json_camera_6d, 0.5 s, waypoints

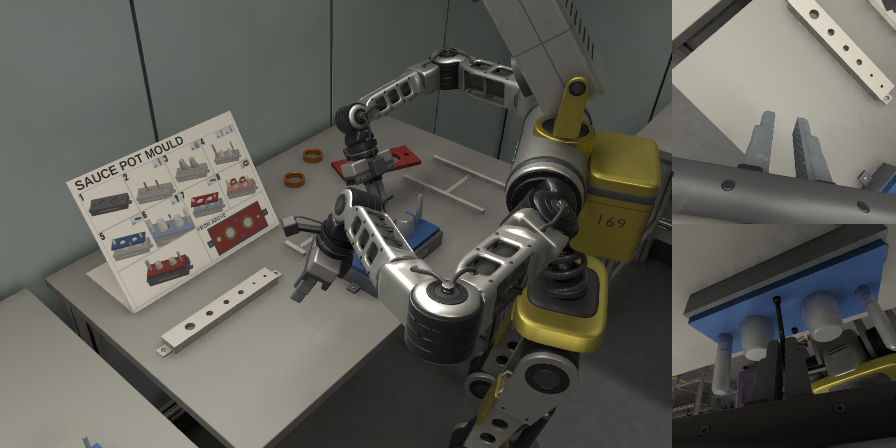R 102 -36 1411, 31 93 19, 78 -37 50, 5. L -64 116 1116, -47 66 58, 14 -59 79, 20. Base. Camera 944, 1 -80 -60
{"right": {"position": [0.102, -0.036, 1.411], "rotation": [-0.536, 0.008, 0.844, 0.783, -0.368, 0.501], "gripper": 0.005}, "left": {"position": [-0.064, 0.116, 1.116], "rotation": [-0.869, -0.458, -0.188, 0.142, -0.594, 0.792], "gripper": 0.020}, "base": [0.000, 0.000, 0.000]}

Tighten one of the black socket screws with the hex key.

{"right": {"position": [0.101, -0.035, 1.412], "rotation": [-0.582, 0.024, 0.812, 0.742, -0.391, 0.544], "gripper": 0.000}, "left": {"position": [-0.064, 0.115, 1.116], "rotation": [-0.869, -0.458, -0.188, 0.142, -0.594, 0.792], "gripper": 0.020}, "base": [0.000, 0.000, 0.000]}
